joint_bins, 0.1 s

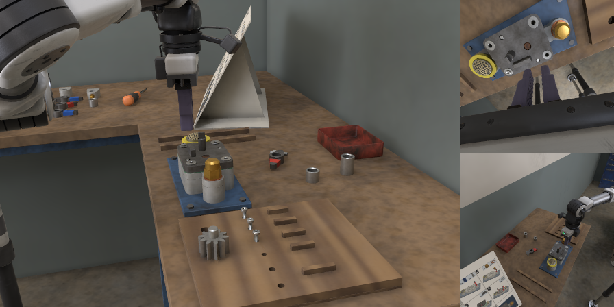R joints 82 111 -64 140 -58 90 74, 510 -20 134, 0 -1 -100, -21 -98 1, 15. Torso joints 480. Base. Camera 400 -822 383, 21 91 -36, 97 -24 -3

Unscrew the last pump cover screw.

116 127 128 127 127 130 178 34 127 128 128 128
